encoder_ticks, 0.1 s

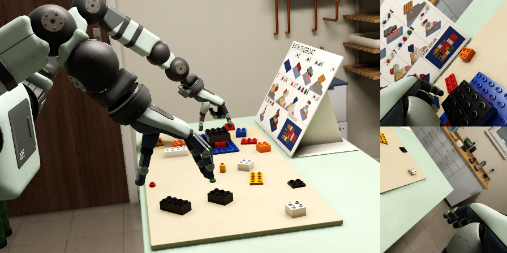R joints 158 69 53 103 77 -15 -68, 463 -371 214, 0 0 -100, 98 21 0, 81, tips 13 -10 103, 18 89 104, 3 89 105, -11 90 102. L joints 145 20 -13 98 -2 -7 -16, 568 375 74, 0 0 -100, -99 -13 0, 52, tips 13 4 105, 12 -83 105, 5 -36 62, -8 -34 55. Torso joints 604. Base. Camera 496 -1109 490, 0 96 -27, 100 -2 -8
3842,2834,2652,3219,2919,1878,1277,81,13,-10,103,18,89,104,3,89,105,-11,90,102,3696,2276,1900,3162,2022,1964,1863,52,13,4,105,12,-83,105,5,-36,62,-8,-34,55,604,0,0,2048

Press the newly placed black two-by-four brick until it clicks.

3842,2833,2652,3219,2919,1878,1277,81,13,-10,103,18,89,104,3,89,105,-11,90,102,3706,2273,1899,3161,2024,1953,1864,52,12,5,105,12,-83,105,5,-37,61,-8,-34,55,604,0,0,2048
